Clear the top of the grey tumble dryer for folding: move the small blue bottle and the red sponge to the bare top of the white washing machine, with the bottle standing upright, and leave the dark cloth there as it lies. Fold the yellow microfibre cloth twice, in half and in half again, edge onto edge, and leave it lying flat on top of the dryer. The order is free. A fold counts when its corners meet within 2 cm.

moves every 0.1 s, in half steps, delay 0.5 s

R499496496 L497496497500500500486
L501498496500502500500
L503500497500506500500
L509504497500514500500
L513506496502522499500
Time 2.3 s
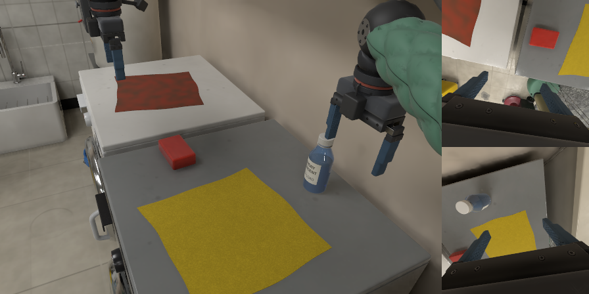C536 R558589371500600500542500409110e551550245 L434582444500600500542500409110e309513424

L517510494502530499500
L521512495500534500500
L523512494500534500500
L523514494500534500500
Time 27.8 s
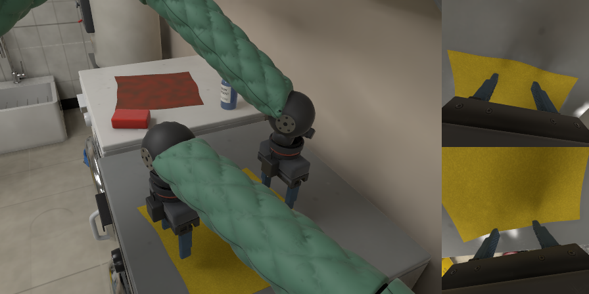C536 R477632356500600500552500414070e547576252 L531633387500600500551500414070e432505421

R507522502 L502514499
R502514499e500504500 L499512498
Re499502503 L499506498
hold
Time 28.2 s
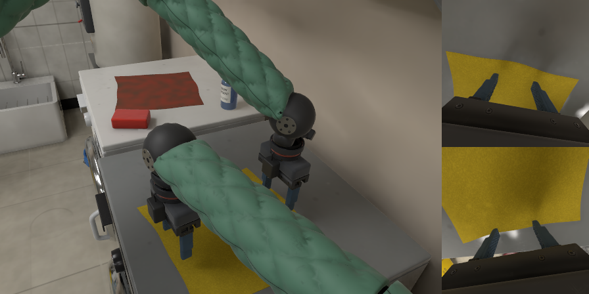C536 R478634356500600500552500414070e547578251 L532635388500600500551500414070e433506421

hold
R499498496
hold
R499498498
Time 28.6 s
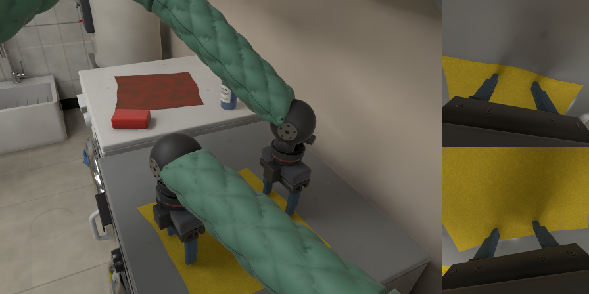C536 R479639357500600500552500414070e547579251 L533638388500600500551500414070e435508421

R499498498 L499498498
R499500498 L499500498
R499502498 L499502496
R499504498 L497504497
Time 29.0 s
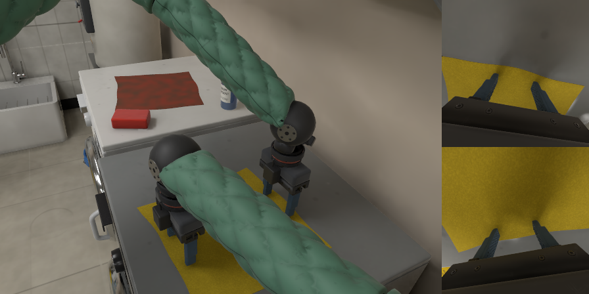C536 R479639357500600500552500414070e547579251 L533638389500600500551500414070e435508421

R497504497 L497504499
R497504497 L499504498
R499504498500502500490 L499504498500500500490
R499504498500502500490 L497504499500500500490
R499504498500500500490 L497504499500500500490
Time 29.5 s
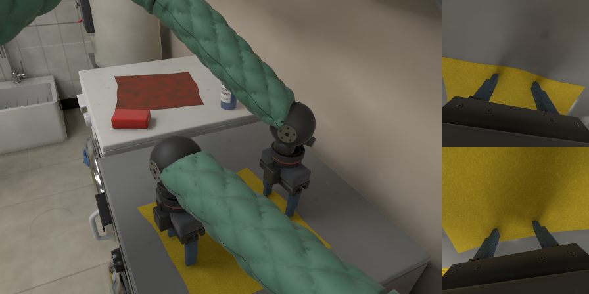C536 R479639357500600500552500414070e547580251 L533639388500600500551500414070e435509421

R497504499500500500490 L499504498500500500490
R497504499500500500490 L499504498500500500490
R499502496500500500490 L499504498500500500490
R499502496500500500490 L499504498500500500490
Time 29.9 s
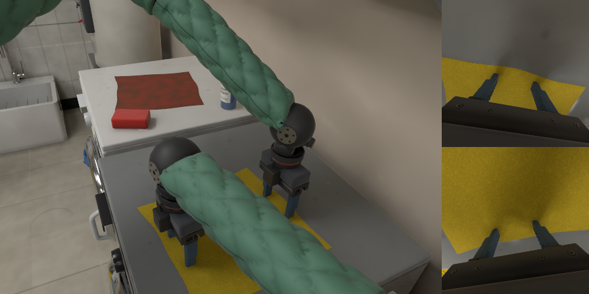C536 R479640357500600500551500414063e547580251 L533640388500600500551500414070e435509421

R499504496500500500490
R499504498500500500490 L499502498
R499502498500500500490 L497502499500500500490
R497502497500500500490 L497502499500500500490
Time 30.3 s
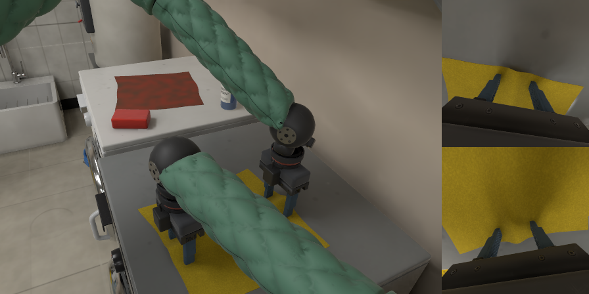C536 R479640357500600500551500414050e547580251 L533640388500600500551500414060e435509421

R497504497500500500490 L497502499500500500490
R499502496500500500490 L499504498500500500490
R499502496500500500490 L499502496500500500490
R499504496500500500493 L499502496500500500490
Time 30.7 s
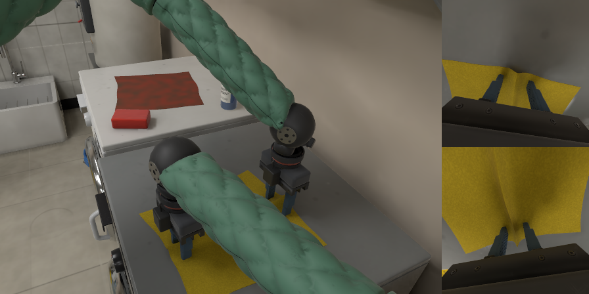C536 R479640357500600500551500414031e547580251 L533640388500600500551500414047e435509421

R497504497500500500494 L497504499500500500490
L497504499500500500490
R499502496 L497502499500500500491
L499502498500500500494
